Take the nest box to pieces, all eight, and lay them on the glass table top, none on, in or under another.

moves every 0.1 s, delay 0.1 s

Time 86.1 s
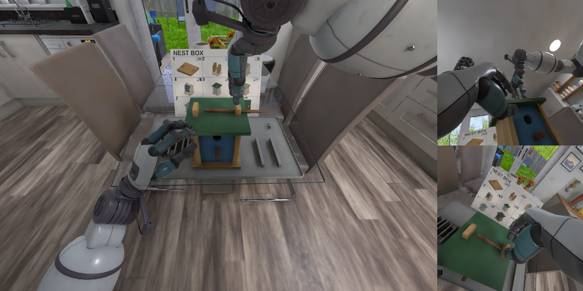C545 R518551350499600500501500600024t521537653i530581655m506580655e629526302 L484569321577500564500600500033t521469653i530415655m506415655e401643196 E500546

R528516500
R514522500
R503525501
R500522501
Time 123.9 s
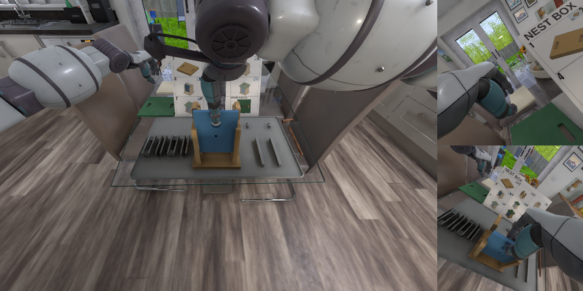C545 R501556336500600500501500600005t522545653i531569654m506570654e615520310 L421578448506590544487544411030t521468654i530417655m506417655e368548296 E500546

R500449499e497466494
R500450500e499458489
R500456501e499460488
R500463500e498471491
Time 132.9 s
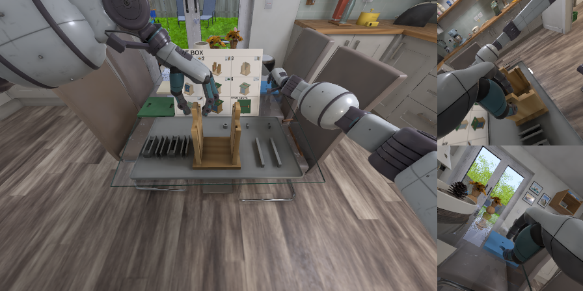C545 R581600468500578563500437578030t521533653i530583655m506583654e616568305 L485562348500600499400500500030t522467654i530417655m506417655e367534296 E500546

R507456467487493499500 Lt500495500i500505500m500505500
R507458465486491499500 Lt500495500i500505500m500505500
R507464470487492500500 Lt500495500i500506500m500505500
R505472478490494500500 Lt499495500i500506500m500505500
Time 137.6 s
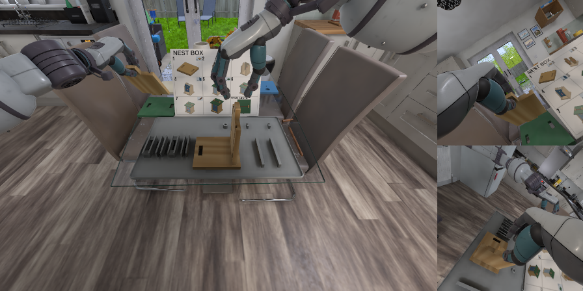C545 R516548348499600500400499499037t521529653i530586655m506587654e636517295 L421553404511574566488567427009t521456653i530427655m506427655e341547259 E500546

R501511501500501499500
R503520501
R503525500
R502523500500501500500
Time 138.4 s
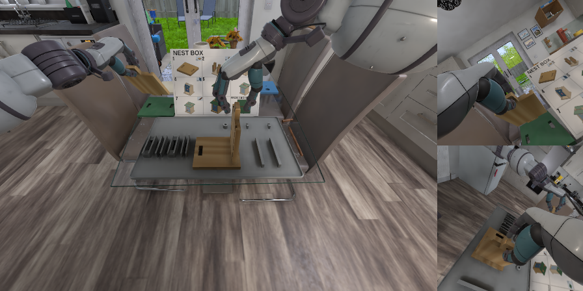C545 R517561348501600500400501501037t521529653i530586655m506587654e637523294 L421553404511574566488567427009t521456653i530427655m506427655e341547259 E500546

hold
hold
R500500499
hold
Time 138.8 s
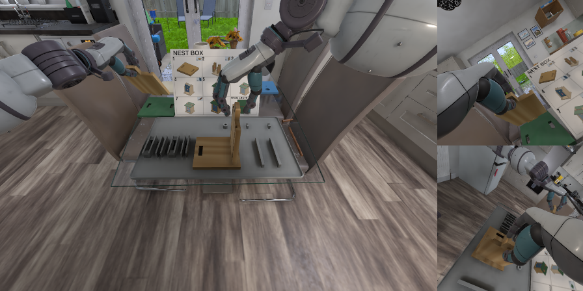C545 R517562348500600500400500501037t521529653i530586655m506587654e637523294 L421553404511574566488567427009t521456653i530427655m506427655e341547259 E500546

Rt500503500i500497500m500499500 Lt502480493i500516494
Rt500507500i500494500m500495500
Ri500494500
Rt500505500i500493500m500495500
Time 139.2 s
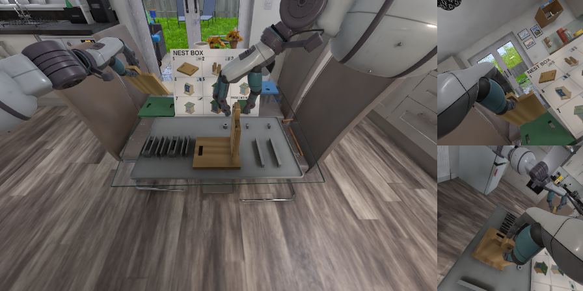C545 R517562348500600500400500501032t521532653i530584655m506585654e638523294 L421553404511574566488567427009t522456653i530427655m506426655e341547259 E500546

Rt500505500i500493500m500495500
Rt500504500i500493500m500495500
Rt500505500i500493500m500495500
Rt500505500i500493500m500495500
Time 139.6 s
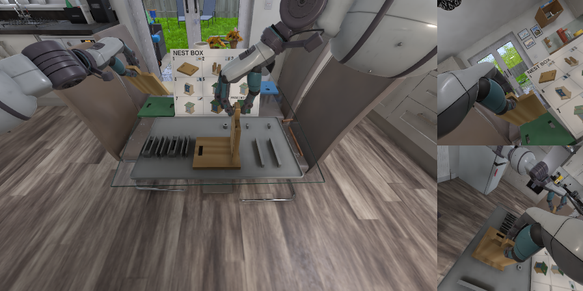C545 R517562348500600500400500501018t522539653i530575655m506579654e638523294 L421553404511574566488567427009t522456653i530427655m506426655e341547259 E500546

Rt500500499i500498499m500495500
Rt500500499m500495500
Rm500495500
Rm500498500
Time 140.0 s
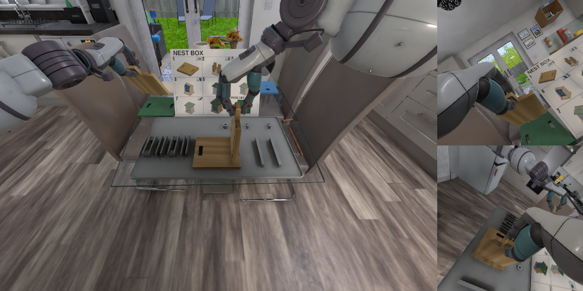C545 R517562348500600500400500501013t521539653i530572655m506573655e638523294 L421553404511574566488567427009t522456653i530427655m506426655e341547259 E500546

Rt501509498i499494499m500499499
Rt501517496i499490497m500497498
Rt502522493i499486495m501494497
hold
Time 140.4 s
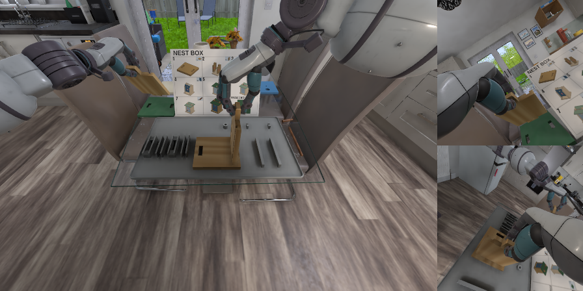C545 R517562348500600500400500501010t521541653i530571655m506572655e638523294 L421553404511574566488567427009t522456653i530427655m506426655e341547259 E500546

Rt502521493i500485494m501492496
hold
Rm500492497 Lt503480493
hold
R500495500
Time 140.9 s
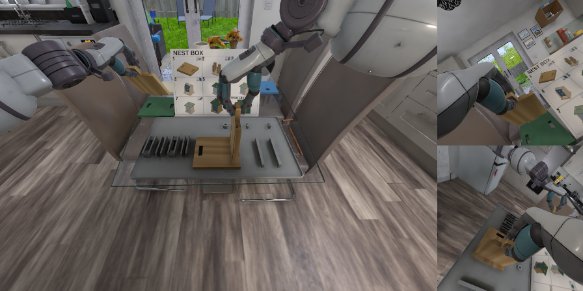C545 R517562348500600500400500501009t521541653i530570655m506571654e638524294 L421553404511574566488567427009t522456653i530427655m506426655e341547259 E500546

R500487500
R500478500
R500473499e497487501
R505470500500502501500e502486496
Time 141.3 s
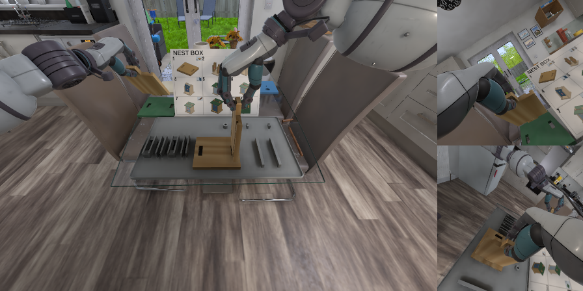C545 R517556348500600500400500501009t521541653i530570655m506571655e637522294 L421553404511574566488567427009t522456653i530427655m506426655e341547259 E500546

R514469502502506503500e511487487
R525474505504511505500
R534486507506514506500
R538495508506516508500
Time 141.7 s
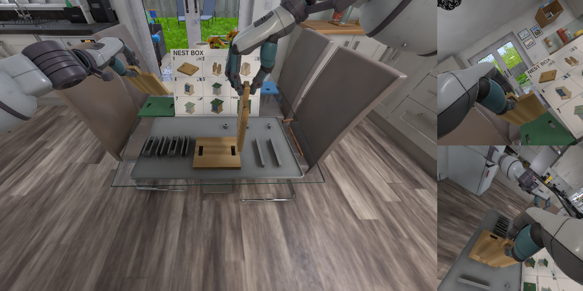C545 R524546350496600504401496511009t521541653i530570655m506571655e641518289 L421553404511574566488567427009t522456653i530427655m506426655e341547259 E500546

R539499509507517508500
R539500508507518508500e533508456
R538500507507518508500e530506455
R538500508507517508500 L500499499
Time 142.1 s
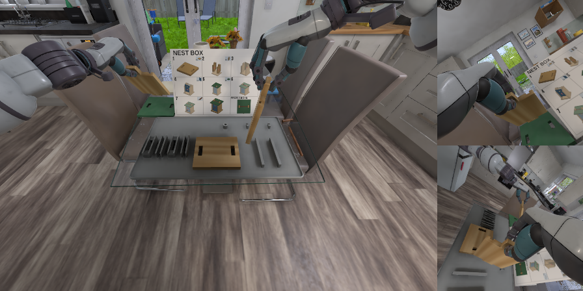C545 R539545354488598515407483534009t521541653i530570655m506571655e654522273 L421553404511574566488567427009t522456653i530427655m506426655e341547259 E500546

R538500509507517508500
R537501511507517508500
R535501513507517508500
R533502516507517508500
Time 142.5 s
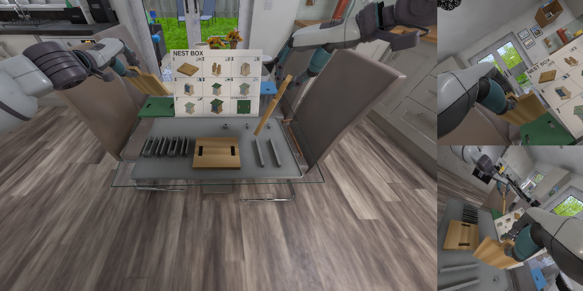C545 R553546358482594528420470552009t521541653i530570655m506571655e664526257 L421554404511574566488567427009t522456653i530427655m506426655e341547259 E500546

R531503518507517508500
R529504522508517508500
R528505526508518508500
R526506530508518507500
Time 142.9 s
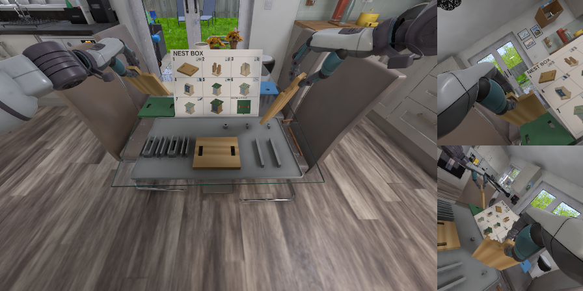C545 R566547367480589541438456565009t521541653i530570655m506571655e668529246 L421554404511574566488567427009t522456653i530427655m506426655e341547259 E500546

R523507534507518507500e501504499
R520508538507517508500
R518509542508517508500
R517509544508518508500
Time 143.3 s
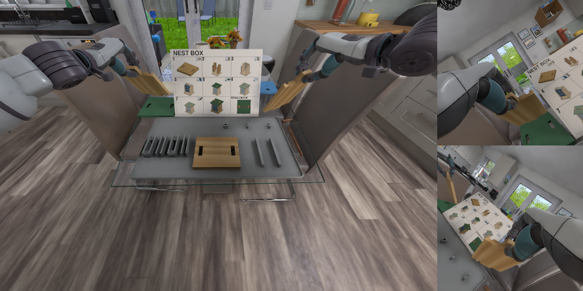C545 R575550381482583553460445573009t521541653i530570655m506571655e669531245 L421553404511574566488567427009t522456653i530427655m506426655e341547259 E500546

R517509545508518507500
R514508540507516506500
R511507532506513505500e491514520
R507504521505509504500t504521494i499486495m500492496
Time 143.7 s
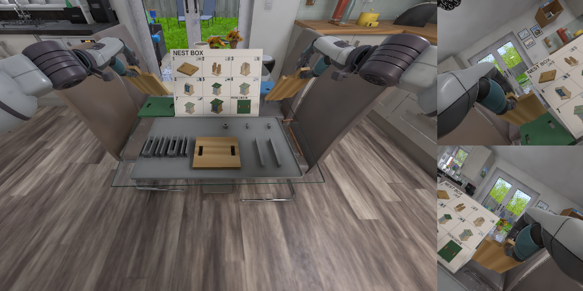C545 R582553398487577563483436575009t521541653i530570655m506571655e666538253 L421553404510574566488567427009t522456653i530427655m506426655e341547259 E500546

hold
hold
hold
R500499500i499484494m501493497
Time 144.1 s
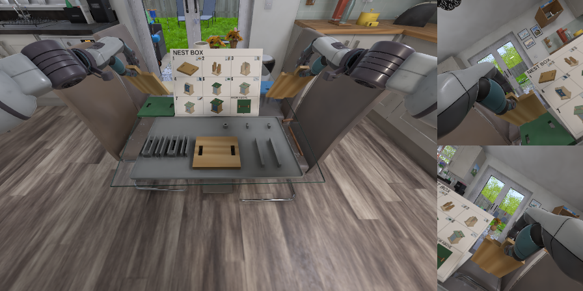C545 R583553401489574566488433573008t522542653i530572655m505570654e664540256 L421553404511574566488567427009t522456653i530427655m506426655e341547259 E500546

B501500500
B507500500
B519500500
B534500501
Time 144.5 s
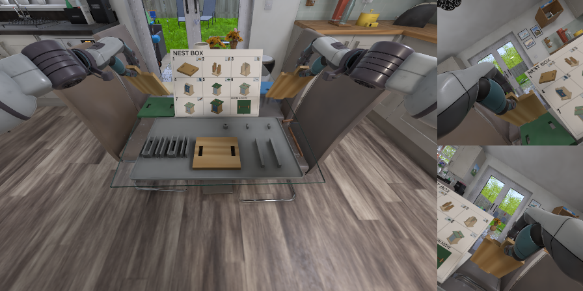C545 R583553402489574566488433573008t522542653i531572655m506570654e664540257 L421553404511574566488567427009t522456653i530427655m506426655e341547259 E500546

B547501501
B558501501
B564501501
B567501501
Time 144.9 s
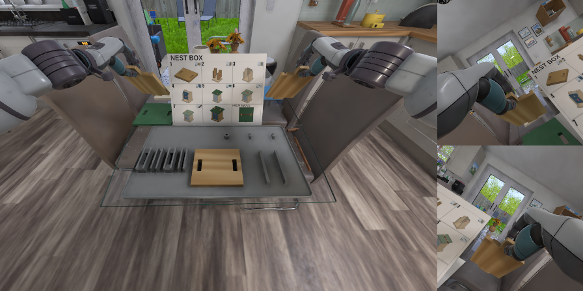C545 R583553402489574566488433573008t522542653i531572655m506570654e664540253 L421553404511574566488567427009t522456653i530427655m506426655e341547256 E500546

B566501501
B563501501
B555500501
B544500501
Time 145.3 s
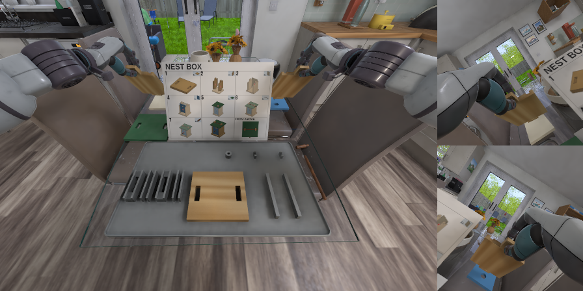C546 R583554402489574566488433573008t522542653i531572655m506570654e664540253 L421553404511575566488567426009t522456653i530427655m506426655e341547256 E500546

B531500500
B517501500
hold
hold
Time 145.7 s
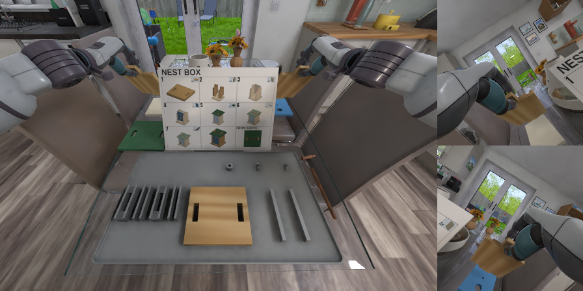C546 R583554402489574566488433574008t522542653i531572655m506570654e664540256 L421553404511575566488567426009t522456653i530427655m506426655e341547258 E500546

Rt502519493i499483493 Lt504481493i499517493
hold
hold
hold
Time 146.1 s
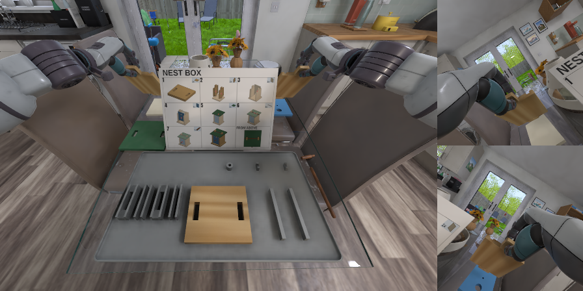C545 R583553402489574566488433573008t522542653i531571655m506570654e664540257 L421553404511574566488567427009t523457653i530428655m506427654e341547259 E500546

hold
hold
hold
hold
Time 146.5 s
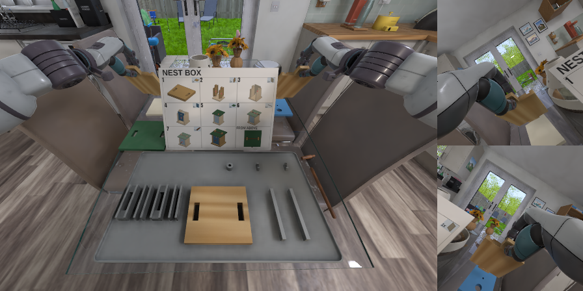C545 R583553402489574566488433573008t522542653i531571655m506570654e664540257 L421553404511574566488567427009t523457653i530428655m506427654e341547259 E500546

R500501513501500500500 L501501513501500500500
R501502526502501500500 L502502527502499500500
R501504543503501500500 L504504543503499499500
R501506552504502501500e480509534 L505506552504499499500e522512537
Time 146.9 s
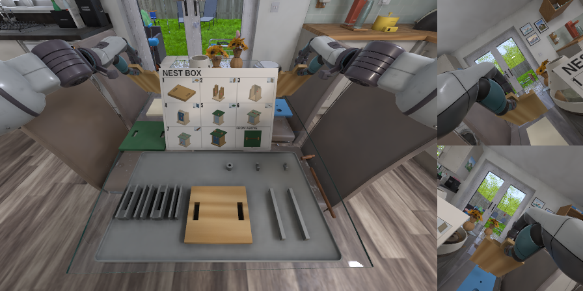C545 R584554408490573567489432573008t522542653i531571655m506570654e663541260 L422553411510573567488568427009t523457653i530428655m506427654e343549263 E500546

R501505556504502501500 L505505556504499499500
R501504556505502501500 L504504557505499500500
R502504556505502500500 L505503557505498499500
R501507556505503500500e469514538 L505506557505498499500e535513539
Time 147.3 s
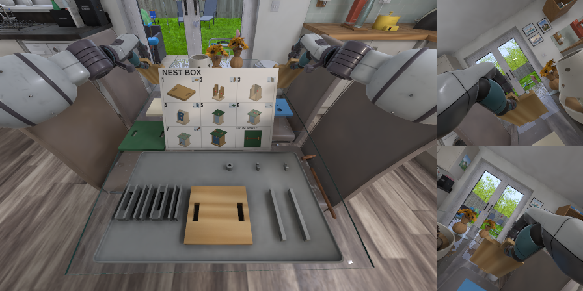C545 R584556431490570571491429570008t522542653i531571655m506570654e654544274 L424555433510570570489571430009t523457653i530428655m506427654e353553278 E500546

R499511556504503500500 L506510556505497499500
R497515555504504500500 L506514555504496500500
R495520553504506500500 L507521553504495500500t502480494
R494525551504507500500 L507523552504494500500e549522535
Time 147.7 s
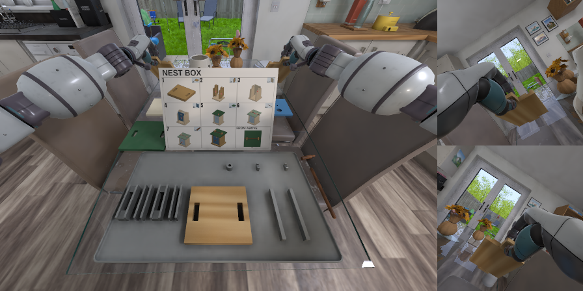C545 R584561453493567574494426567008t522542653i531571655m506570654e641550290 L426560455508567573493574433009t523457653i530428655m506427654e368558294 E500546

R493529548503507500500 L507528549503493500500
R493531542502506500500e452525529 L507529543503493500500
R494533524501505500500e466524517 L506535525501495500500
R497536506500503500500e484524504 L503538507500497501500
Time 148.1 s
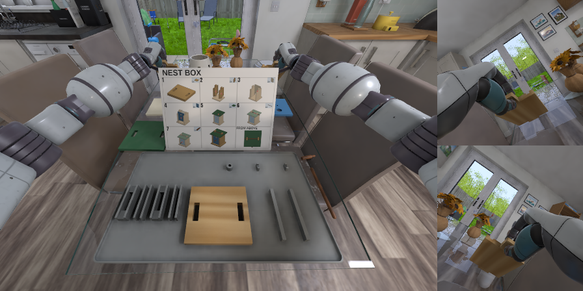C545 R582573471499566575499425566008t521542653i531571655m506570654e622559303 L429572474503566575498575434009t522457653i530428654m506427654e388565307 E500546

R499536491499502500500 L500535492499498501500
R500534487498501500500t504521494i499486495m500494497 L501533487498499500500
R500533488497501500500 L500532488498499500500t503478493i499514495m500506498
R500532492497500500500t504523493i499489496m500496498 L500532491497500500500
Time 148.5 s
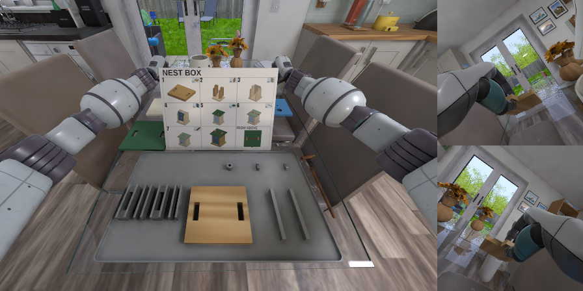C545 R582586469500567574501426567010t521538654i531568654m506568653e619568303 L429585472501567574499574433010t522459654i530430654m506429653e392574306 E500546

R500530494496500499500 L500531494497500500500
R500529496496500499500 L500528496496500500500e499504497
R500527497496500500500 L501528497496500500500i499511496m500504499e500502499
R500527499495500500500 L500526499495500500500
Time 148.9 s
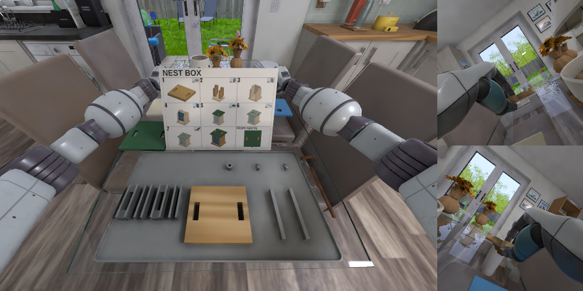C545 R582597466501569572500428569013t522536654i531569654m506570653e619574301 L430596469501569572499572431013t523462655i530430654m506428654e392580304 E500546

R500519501 L500520500
L500509501
Rt501528491 Lt501472491m500508497
hold
